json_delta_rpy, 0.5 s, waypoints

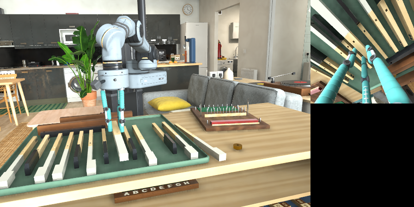R 493 -468 59, 0 0 -100, -50 -87 0, 34. Base. Camera 1138 -908 303, -70 68 -21, 70 71 -4

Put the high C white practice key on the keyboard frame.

{"arm": {"position": {"x": 7.5, "y": 80.1, "z": 35.5}, "rotation": {"roll": -0.1, "pitch": 0.4, "yaw": 31.4}, "grip": 0.20}, "base": {"forward": 0.0, "left": -0.1, "turn_left": 0.0}}
